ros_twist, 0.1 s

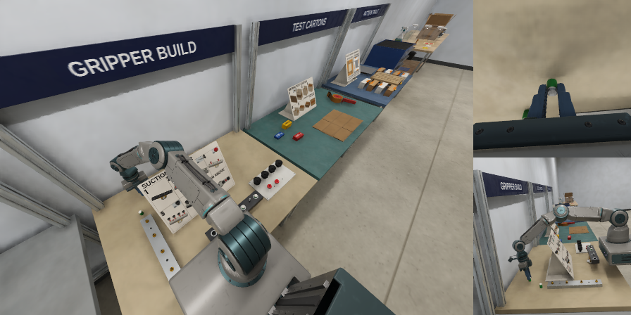R 674 168 45, -17 0 -99, 0 -100 0, 16. Base. Camera -17 97 826, 50 -46 -73, -67 -74 0

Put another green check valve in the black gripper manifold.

twist: {linear: {x: -0.006, y: 0.002, z: 0.233}, angular: {x: 0.00, y: 0.00, z: 0.00}}
gripper: {position: 0.000}
cmd_vel: {linear: {x: 0.000, y: 0.000}, angular: {z: 0.00}}
